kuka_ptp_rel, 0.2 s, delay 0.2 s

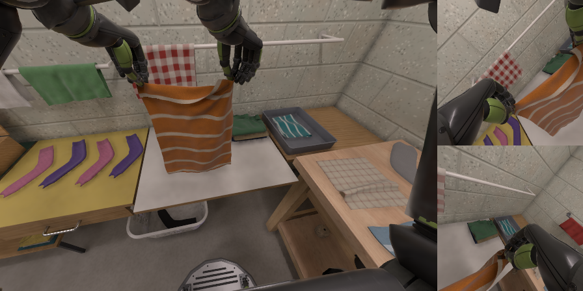R joints 141 16 -108 91 95 -103 114, 485 -98 444, 17 -2 -99, 63 -77 12, 0, tips 16 45 122, 21 58 125, 4 54 124, -13 52 122, -28 54 110. L joints 103 36 -56 106 71 -102 50, 485 126 445, 17 -1 -98, -96 21 -17, 0, tips 16 -46 122, 21 -59 125, 4 -55 124, -12 -54 121, -27 -56 110. Torso joints 436. Base. Head -8 45. Camera 104 -11 587, 70 -10 -71, -14 -99 0

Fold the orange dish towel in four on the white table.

R: PTP_REL {A1 -0.01, A2 -0.09, A3 0.01, A4 -0.14, A5 0.00, A6 -0.01, A7 -0.06}
